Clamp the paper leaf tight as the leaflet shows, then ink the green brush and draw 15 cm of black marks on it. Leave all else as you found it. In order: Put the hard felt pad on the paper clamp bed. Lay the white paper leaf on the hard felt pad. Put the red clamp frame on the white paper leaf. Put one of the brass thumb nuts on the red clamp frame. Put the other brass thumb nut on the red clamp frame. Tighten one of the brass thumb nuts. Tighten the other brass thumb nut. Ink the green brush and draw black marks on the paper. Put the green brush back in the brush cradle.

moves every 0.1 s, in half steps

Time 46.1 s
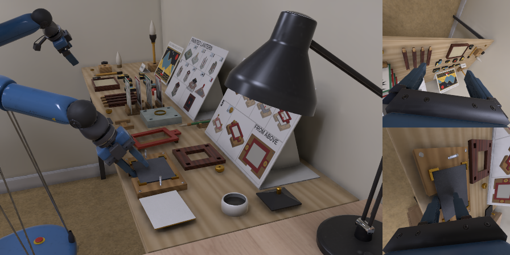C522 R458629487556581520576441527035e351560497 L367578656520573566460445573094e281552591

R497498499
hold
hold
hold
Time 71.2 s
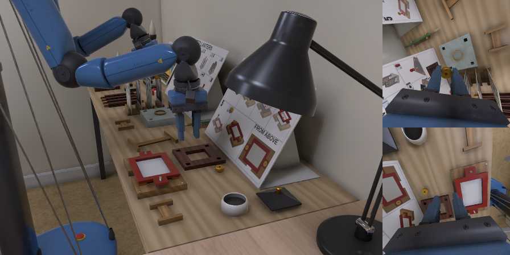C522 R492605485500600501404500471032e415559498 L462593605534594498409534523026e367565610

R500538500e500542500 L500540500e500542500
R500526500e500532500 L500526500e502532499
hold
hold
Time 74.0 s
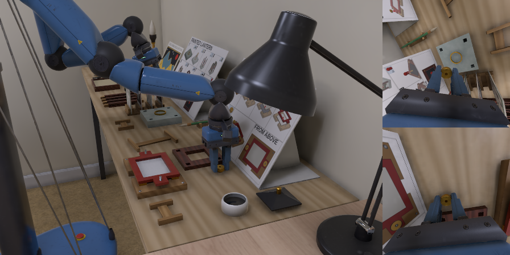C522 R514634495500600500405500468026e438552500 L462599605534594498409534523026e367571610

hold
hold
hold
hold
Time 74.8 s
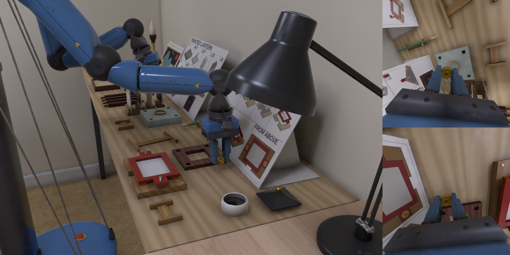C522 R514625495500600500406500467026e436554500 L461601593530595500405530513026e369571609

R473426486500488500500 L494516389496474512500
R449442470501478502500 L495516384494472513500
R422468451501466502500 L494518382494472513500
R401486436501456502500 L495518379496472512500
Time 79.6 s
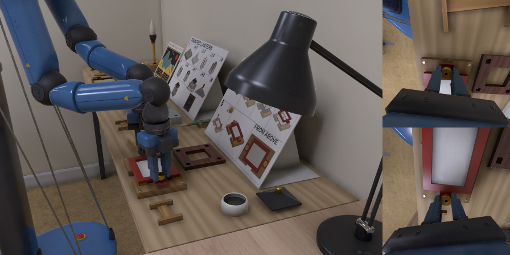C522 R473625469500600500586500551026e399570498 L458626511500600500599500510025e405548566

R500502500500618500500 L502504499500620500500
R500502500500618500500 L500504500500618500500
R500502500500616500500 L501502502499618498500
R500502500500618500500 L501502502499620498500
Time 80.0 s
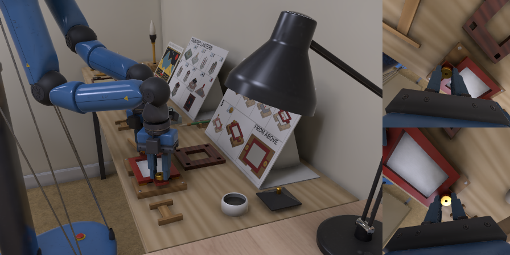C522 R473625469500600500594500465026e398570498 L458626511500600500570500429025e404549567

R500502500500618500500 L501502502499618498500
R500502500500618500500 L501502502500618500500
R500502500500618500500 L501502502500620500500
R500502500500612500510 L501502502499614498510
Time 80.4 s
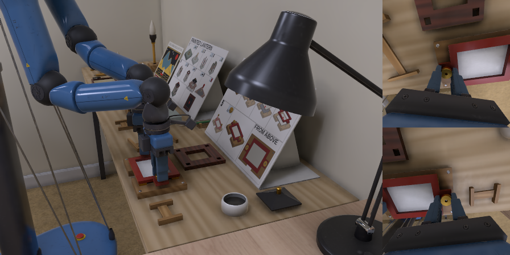C522 R473625469500600500531500405026e398570498 L458626511500600500489500401025e404549567

R500502500500592500509 L501502502500594500500
R500502500500566500500 L501502502500568500500
R500502500500536500500 L501502502500536500500
R502500499500512500500 L501502502500512500500
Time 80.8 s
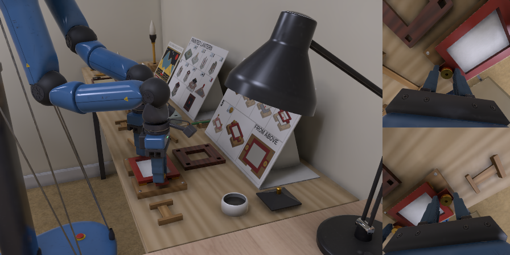C522 R473625469500600500490500400035e398570498 L458626511500600500449500414035e404549567

hold
hold
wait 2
R500502500500476500500 L500500500500474500500
R500504500500446500500 L502500499500446500500
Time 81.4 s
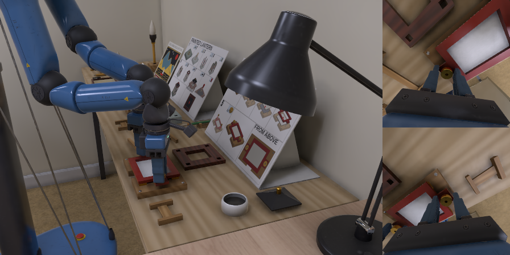C522 R473626469500600500497500400035e398570498 L458626511500600500456500410035e404549567

R500502500500416500500 L502500499500418500500
R500500500500394500500 L502500499500394500500
R498500501500386500500 L500500500500384500500
R498500501500384500500 L500498500500384500500
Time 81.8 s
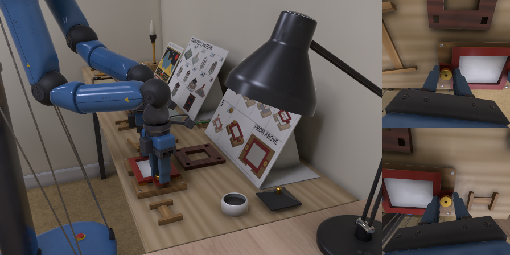C522 R473626469500600500565500424035e398570498 L459626511500600500527500404035e405548567

R500500500500382500500 L498500501500382500500
R500500500500382500500 L500500500500382500500
R500500500500382500500 L500500500500382500500
R500500500500382500500 L500498500500382500500
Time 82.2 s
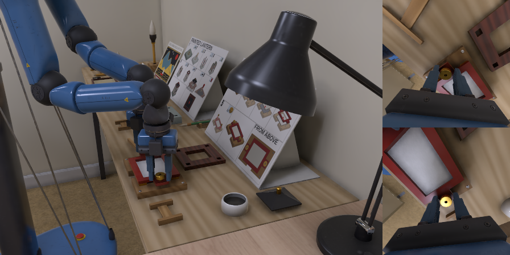C522 R473626469500600500600500504035e398570498 L459626511500600499592500461035e404549567

R500498500500382500500 L498500501501384502500
R498498501500382500500 L500500500501382502500
R498500501500382500500 L500498500500382500500
R500500500500382500500 L500498500500382500500
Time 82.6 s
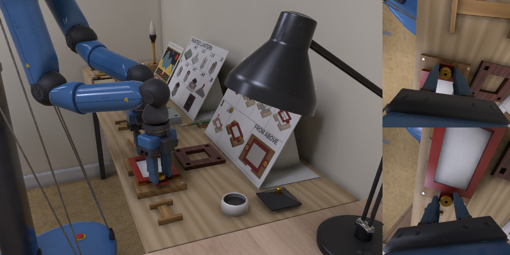C522 R473626469500600500560500580035e398570498 L459626511500600500588500548035e404549567

R500500500498382501500 L498500501500382500500
R500500500498384501500 L500500500500384500500
R500500500500384500500 L500500500500384500500
R500498500500382500500 L500498500500382500500
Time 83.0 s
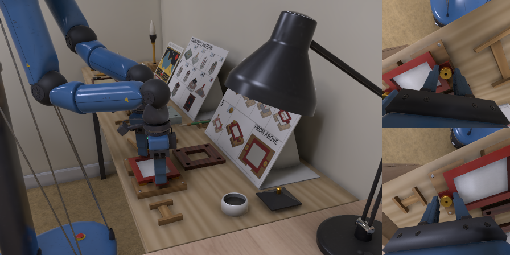C522 R473626469500600500475500597035e398570498 L459626511500600500518500598035e404549567

R500498500500382500500 L500500500500382500500
R500500500500382500500 L500500500500382500500
R500500500500382500500 L500500500500382500500
R500500500500382500500 L500500500500382500500
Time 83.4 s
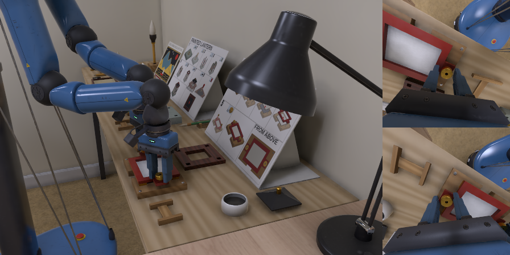C522 R473626469500600500409500541035e398570498 L459626511500600500435500576035e404548566

R498500501500382500500 L498500501500382500500
R498500501500384500500 L498498501500384500500
R500498500500384500500 L500500500500384500500
R500498500500386500465 L500500500500386500464
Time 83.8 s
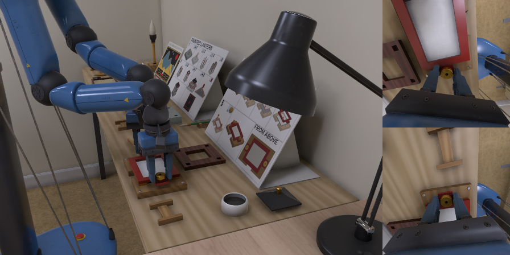C522 R473626469500600500411500455035e399570498 L459626511500600500400500497035e405548566

R500500500500406500500 L500500500500406500500
R500500500500434500500 L500500500500434500500
R500500500500464500500 L500498500500464500500
R500500500499492498500 L498498501500492500500
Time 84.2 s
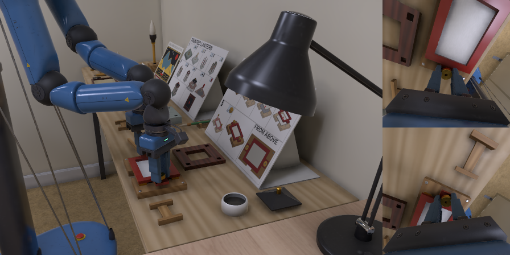C522 R473626469500600500446500416025e399570498 L458626511500600500415500447025e405548566

R500500500500524500500 L501498502500524500500
R500500500500552500500 L501498502500552500500
R500500500500582500500 L501498502500584500500
R500500500500606500500 L501498502499608498500
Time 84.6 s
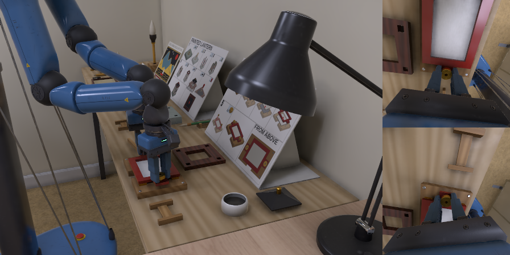C522 R473626469500600500419500441025e399570498 L458626511499600500402499480025e405548566

R500500500500616500500 L501498502499618498500
R500500500500618500500 L501498502500620500500
R500500500500618500500 L501498502500620500500
R500498500500618500500 L504498502500620500500
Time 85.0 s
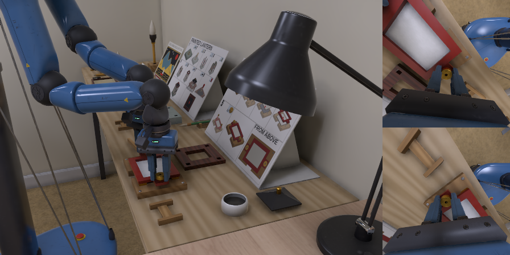C522 R473626469500600500403500526025e398570498 L458626511500600500422500563025e404549567

R500498500500618500500 L504498502500620500500
R500498500500616500500 L504498502499620498500
R500498500498618501500 L504498502499620498500
R500498500498618501500 L503498501501620497500
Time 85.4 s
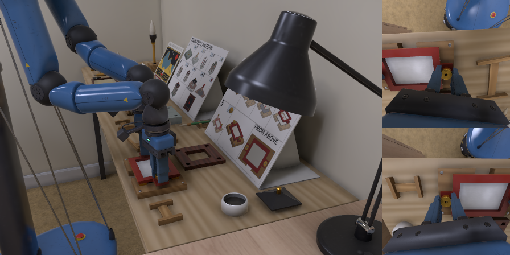C522 R473626469500600500460500591025e398570498 L458627511499600500501500600025e404549567

R502498499500618500500 L503498501499620498500
R502498499500618500500 L503498501499620498500
R502498499500616500500 L503498501500620500500
R502498499500616500500 L503498501500620500500
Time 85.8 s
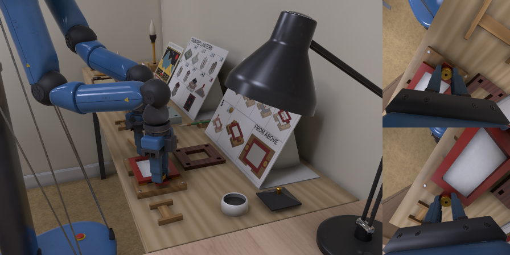C522 R473626469500600500546500589025e399570498 L458627511500600500579500561025e404549567

R502498499499618498500 L503498501499620498500
R502498499499618498500 L503498501499618498500
R502498499500618500500 L503498501500618500500
R501498497500618500500 L503498501500620500500
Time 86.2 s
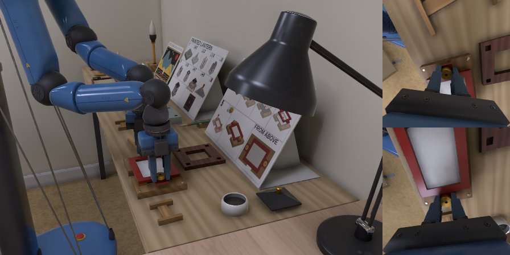C522 R473626469500600500598500520025e399570498 L458627511500600500597500477025e404549567

R501498497500618500500 L503498501500620500500
R499498498498618501500 L503498501499618498500
R499498498498618501500 L503498501499618498500
R499498498498618501500 L501498502500618500500
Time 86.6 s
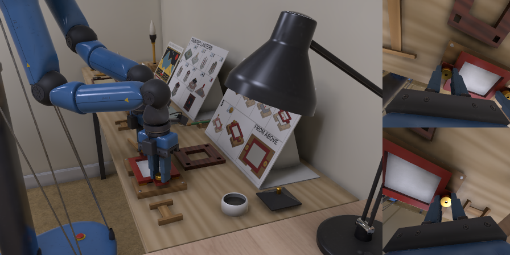C522 R473626469500600500577500436025e398570498 L458627511499600500543500410025e404549567

R499498498500618500500 L501498502499618498500
R499498498500614500510 L501498502499616498510
R499498498498592501500 L501498502500594500500
R499498498498566501500 L501496502500568500500
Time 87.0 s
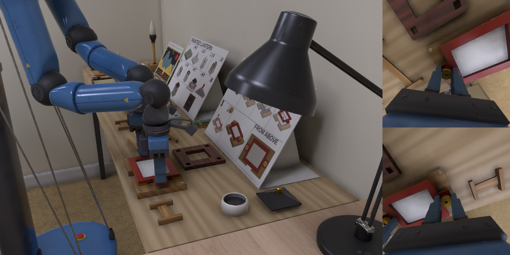C522 R473626469500600500506500400032e398570498 L458627511499600500464500407025e405548566

R500498500500536500500 L501496502499536498500
L500498500500512500500
hold
hold
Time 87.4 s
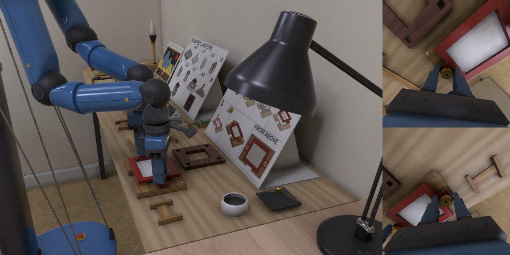C522 R473626469500600500490500401035e398570498 L459626511500600500449500414035e405548566

hold
hold
R498500501500476500500 L500500500500476500500
R498500501500446500500 L501500502500446500500
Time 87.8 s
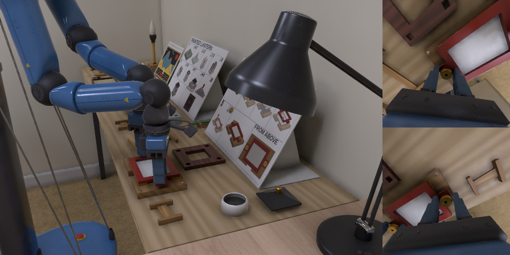C522 R473626469500600500503500400035e398570498 L459626511500600500460500408035e405548566

R500500500500416500500 L501500502500416500500
R500498500500394500500 L498500501500394500500
R500498500500386500500 L500500500500386500500
R498500501500382500500 L500498500500382500500
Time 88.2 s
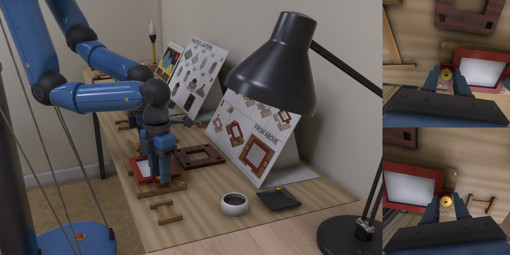C522 R473626469500600500573500432035e398570498 L459626511500600500538500407035e405549567

R500500500500382500500 L500498500500382500500
R500500500500382500500 L498500501500382500500
R500498500500384500500 L500500500500384500500
R500498500500382500500 L499498498500382500500
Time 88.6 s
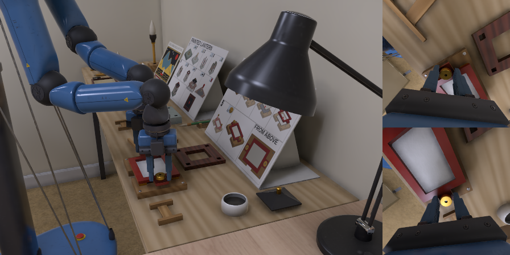C522 R473626469500600500599500515035e398570498 L459626511500600499596500471035e404549567

R500500500500382500500 L499498498500382500500
R500500500500382500500 L500500500501382502500
R498500501500384500500 L500500500501384502500
R500500500498382501500 L500498500500382500500
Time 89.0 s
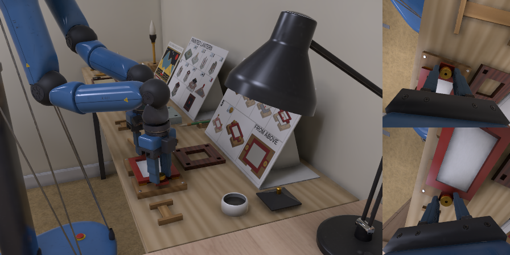C522 R473626469500600500551500586035e398570498 L459626511500600500582500557035e405548567

R500498500498382501500 L498500501500382500500
R500498500500382500500 L500500500500382500500
R500500500500384500500 L500498500500384500500
R500500500500382500500 L500498500500384500500
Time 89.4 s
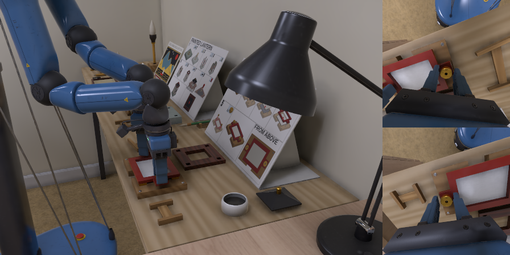C522 R473626469500600500464500593035e398570498 L458626511500600500507500600035e404549567

R498500501500382500500 L500500500500382500500
R500498500500384500500 L500500500500382500500
R500498500500384500500 L500500500500382500500
R500500500500382500500 L500500500500382500500
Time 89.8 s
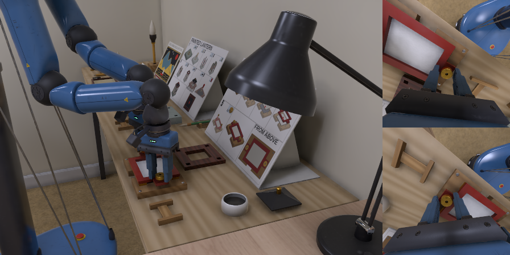C522 R473626469500600500405500531035e398570498 L459626511500600500426500568035e405548566

R498500501500382500500 L500500500500382500500
R500500500500382500500 L498500501500384500500
R500500500500382500500 L498498501500384500500
R500498500500386500465 L498500501500386500465
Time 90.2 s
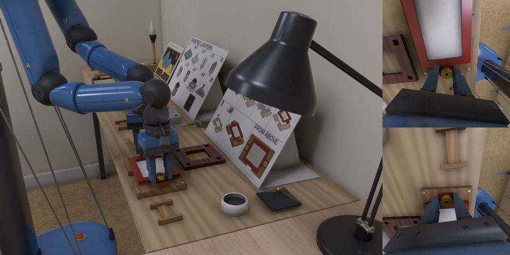C522 R473626469500600501416500445035e399570498 L458626511500600500401500486035e404548566

R498498501500408500500 L500500500500406500500
R500500500499434498500 L500500500500434500500
R500500500499464498500 L500498500500464500500
R500500500500492500500 L500498500500492500500
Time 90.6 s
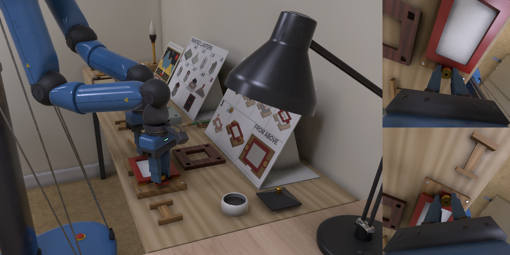C522 R473626469500600500446500416026e398570498 L458626511499600500415500447025e405548566

R498498501500524500500 L503498501500524500500
R498498501500552500500 L503498501500552500500
R498498501500582500500 L503498501499582498500
R498498501500606500500 L503498501499608498500
